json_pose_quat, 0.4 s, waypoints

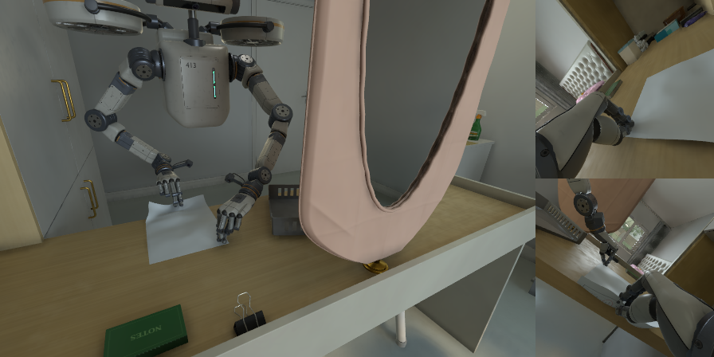R 232 -143 27, 58 3 -82, 82 3 58, 0, tips 15 37 126, 24 54 127, 6 47 121, -10 43 56, -22 42 51. L 484 -59 14, 22 -34 -91, -51 76 -41, 0, tips 15 -45 123, 24 -49 125, 6 -49 125, -10 -43 56, -22 -42 51. Camera 1089 -229 438, -83 43 -36, 45 89 2
{"right": {"position": [0.232, -0.143, 0.027], "rotation": [0.208, 0.661, 0.686, 0.219], "gripper": 0.000, "thumb": [0.015, 0.037, 0.126], "index": [0.024, 0.054, 0.127], "middle": [0.006, 0.047, 0.121], "ring": [-0.010, 0.043, 0.056], "little": [-0.022, 0.042, 0.051]}, "left": {"position": [0.484, -0.059, 0.014], "rotation": [0.057, -0.282, 0.937, -0.199], "gripper": 0.000, "thumb": [0.015, -0.045, 0.123], "index": [0.024, -0.049, 0.125], "middle": [0.006, -0.049, 0.125], "ring": [-0.010, -0.043, 0.056], "little": [-0.022, -0.042, 0.051]}}

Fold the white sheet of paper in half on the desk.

{"right": {"position": [0.233, -0.143, 0.027], "rotation": [0.207, 0.662, 0.686, 0.219], "gripper": 0.067, "thumb": [0.016, -0.012, 0.123], "index": [0.017, 0.105, 0.124], "middle": [0.006, 0.042, 0.077], "ring": [-0.010, 0.040, 0.065], "little": [-0.021, 0.040, 0.058]}, "left": {"position": [0.484, -0.058, 0.011], "rotation": [0.056, -0.282, 0.937, -0.197], "thumb": [0.016, -0.051, 0.120], "index": [0.022, -0.042, 0.122], "middle": [0.006, -0.044, 0.122]}}
